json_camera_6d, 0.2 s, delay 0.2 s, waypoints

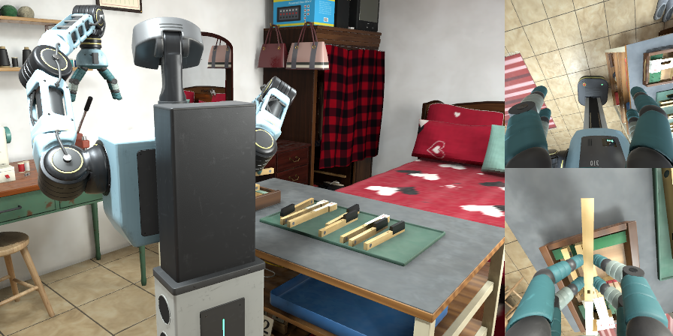R 4 12 1710, 0 97 23, 51 19 -84, 7, tips 19 -12 131, 19 11 131, -19 11 131, -19 -12 131. L -464 -211 1300, -1 97 23, 83 -12 54, 112, tips 19 66 131, 19 -66 131, -19 -66 131, -19 66 131. Base. Camera 520, 0 -97 -23
{"right": {"position": [0.004, 0.012, 1.710], "rotation": [0.861, -0.118, 0.495, 0.509, 0.193, -0.839], "gripper": 0.007, "thumb": [0.019, -0.012, 0.131], "index": [0.019, 0.011, 0.131], "middle": [-0.019, 0.011, 0.131], "ring": [-0.019, -0.012, 0.131]}, "left": {"position": [-0.464, -0.211, 1.300], "rotation": [-0.557, -0.190, 0.809, 0.831, -0.121, 0.543], "gripper": 0.112, "thumb": [0.019, 0.066, 0.131], "index": [0.019, -0.066, 0.131], "middle": [-0.019, -0.066, 0.131], "ring": [-0.019, 0.066, 0.131]}, "base": [0.000, 0.000, 0.000]}

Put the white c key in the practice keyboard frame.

{"right": {"position": [-0.071, 0.020, 1.718], "rotation": [0.759, -0.150, 0.633, 0.651, 0.178, -0.738], "gripper": 0.000, "thumb": [0.019, 0.000, 0.125], "index": [0.019, -0.009, 0.120], "middle": [-0.019, -0.007, 0.122], "ring": [-0.019, 0.006, 0.122]}, "left": {"position": [-0.464, -0.211, 1.299], "rotation": [-0.557, -0.191, 0.809, 0.831, -0.123, 0.543], "gripper": 0.112, "thumb": [0.019, 0.066, 0.131], "index": [0.019, -0.066, 0.131], "middle": [-0.019, -0.066, 0.131], "ring": [-0.019, 0.066, 0.131]}, "base": [0.000, 0.000, 0.001]}
